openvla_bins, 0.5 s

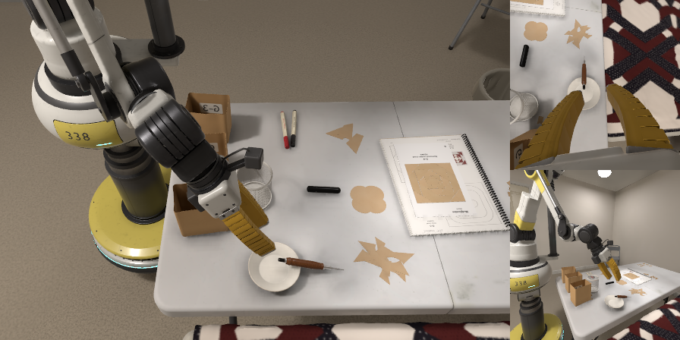R 16 115 700, 51 63 58, 15 60 -78, 42. Camera 806, -1 -59 -80

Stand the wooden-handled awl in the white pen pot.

153 160 164 176 176 120 95
